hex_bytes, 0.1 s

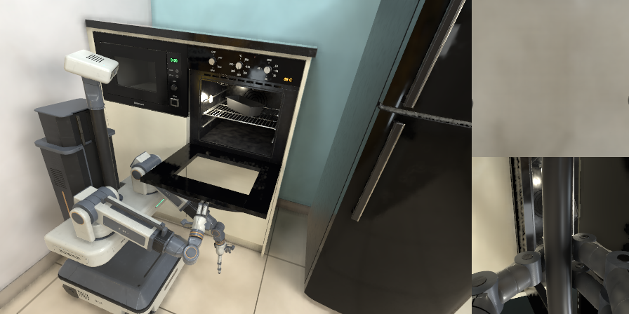R -63 706 841, 14 -36 92, -13 -93 -34, 0, tips 0 -3 144, 12 8 147, -12 4 146. L 56 1217 922, 22 97 -7, -30 0 -95, 126, tips 0 75 145, 12 -74 147, -12 -74 147. Camera 1422, 5 47 88, 99 -11 0

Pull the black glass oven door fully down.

800800800800800800FFD8007BE80B80083A7FF80083F808800800800800800800000800800800800800800800800800
